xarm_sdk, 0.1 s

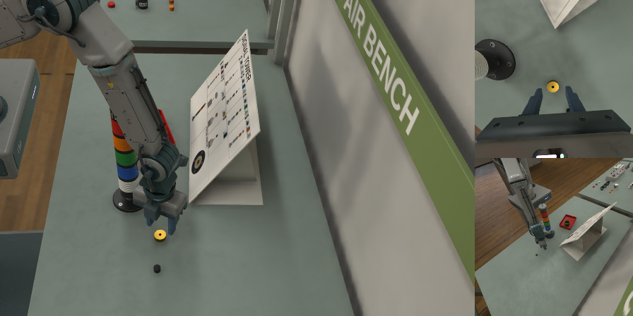R 487 -214 51, 1 1 -100, 87 -50 0, 46. Base. Camera 498 -909 1000, 15 68 -72, 99 -12 9
arm.set_servo_cartesian([486.8, -213.6, 51.1, 180.0, -0.8, 60.3])
arm.set_gripper_position(355)
base.move(0.0, 0.0, 0.0)

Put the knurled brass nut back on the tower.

arm.set_servo_cartesian([485.6, -212.8, 47.2, 179.8, -0.1, 60.3])
